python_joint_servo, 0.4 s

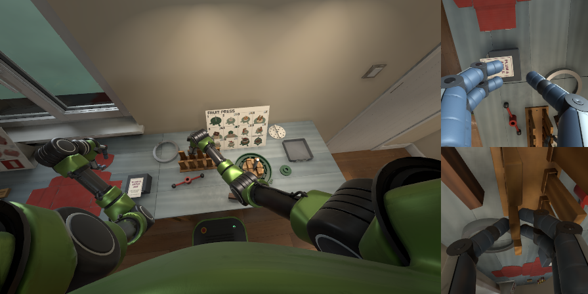R joints -31 25 63 -2 -47 -142, 591 139 114, -8 37 -93, -100 -4 7, 9, tips 0 -13 145, 12 13 147, -12 13 147. L joints 42 12 118 25 -96 135, 457 520 314, 3 17 -99, 99 -17 0, 29, tips 0 24 145, 12 -23 146, -12 -22 147. Torso joints 740. Base. Head -6 59. Camera 101 -4 950, 51 -5 -86, -10 -99 0
right.servo_j([-0.539, 0.434, 1.099, -0.039, -0.818, -2.478])
right.gripper.move(0.009)
right.move_thumb(0.000, -0.013, 0.145)
right.move_index(0.012, 0.013, 0.147)
right.move_middle(-0.012, 0.013, 0.147)
left.servo_j([0.738, 0.216, 2.056, 0.444, -1.676, 2.352])
left.gripper.move(0.029)
left.move_thumb(0.000, 0.024, 0.145)
left.move_index(0.012, -0.023, 0.146)
left.move_middle(-0.012, -0.022, 0.147)
torso.move(0.740)
base.move(0.000, 0.000, 0.000)
head.move(-0.101, 1.029)

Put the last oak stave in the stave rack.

right.servo_j([-0.537, 0.427, 1.148, -0.037, -0.861, -2.484])
right.gripper.move(0.018)
right.move_thumb(0.000, -0.017, 0.145)
right.move_index(0.012, 0.017, 0.147)
right.move_middle(-0.012, 0.017, 0.147)
left.servo_j([0.739, 0.217, 2.057, 0.444, -1.679, 2.353])
